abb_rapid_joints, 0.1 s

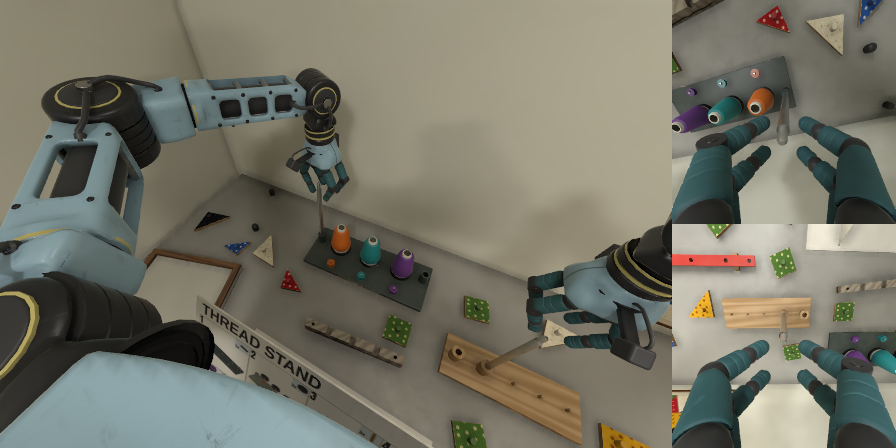R joints 77 54 -67 124 91 -105 -22, 388 -179 254, 0 0 -100, -1 100 0, 29, tips 19 -23 131, 19 23 131, -19 23 131, -19 -23 131. L joints 101 53 -106 89 -82 82 111, 521 283 204, 0 -3 -100, 24 97 -3, 29, tips 19 23 131, 19 -22 131, -19 -22 131, -19 22 131. Torso joints 739. Base. Head 28 50. Camera 122 37 634, 56 30 -77, 47 -88 0
T_ROB_R: MoveAbsJ [77.1,53.9,-66.7,123.9,90.7,-104.7,-22.4], vmax, fine, tool0;
T_ROB_R: g_MoveTo 29.5;
T_ROB_R: Set_thumb [18.7,-22.8,131.2];
T_ROB_R: Set_index [18.6,22.9,130.9];
T_ROB_R: Set_middle [-18.6,22.8,130.9];
T_ROB_R: Set_ring [-18.6,-23.2,130.8];
T_ROB_L: MoveAbsJ [101.5,53.2,-105.7,89.3,-81.6,82.5,111.0], vmax, fine, tool0;
T_ROB_L: g_MoveTo 28.6;
T_ROB_L: Set_thumb [18.5,22.6,130.9];
T_ROB_L: Set_index [18.6,-22.2,130.9];
T_ROB_L: Set_middle [-18.6,-22.3,130.8];
T_ROB_L: Set_ring [-18.6,22.3,130.7];
Set_torso [738.7];
Set_base [0.0,0.0,0.0];
Set_head [28.2,50.2];

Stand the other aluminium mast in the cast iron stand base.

T_ROB_R: MoveAbsJ [75.8,54.5,-67.5,124.4,89.2,-103.4,-22.7], vmax, fine, tool0;
T_ROB_R: g_MoveTo 28.6;
T_ROB_R: Set_thumb [18.7,-21.8,131.2];
T_ROB_R: Set_index [18.6,23.5,130.9];
T_ROB_R: Set_middle [-18.6,21.8,130.9];
T_ROB_R: Set_ring [-18.6,-23.3,130.9];
T_ROB_L: MoveAbsJ [103.7,53.3,-104.5,89.1,-80.4,85.6,110.8], vmax, fine, tool0;
T_ROB_L: g_MoveTo 28.9;
T_ROB_L: Set_thumb [18.5,22.7,130.9];
T_ROB_L: Set_index [18.6,-23.1,130.9];
T_ROB_L: Set_middle [-18.6,-22.0,130.5];
T_ROB_L: Set_ring [-18.6,22.1,130.4];
Set_base [-0.1,-0.1,0.0];
Set_head [28.0,50.2];
